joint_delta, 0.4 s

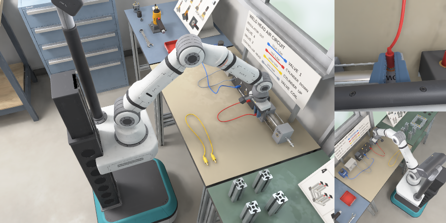R joints 12 36 90 3 44 -16, 670 -125 53, 17 0 -99, -3 100 0, 13. Torso joints 432. Base. Camera -8 -802 1059, 20 62 -76, 95 -32 -1

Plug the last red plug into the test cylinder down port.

R498505491501495501488
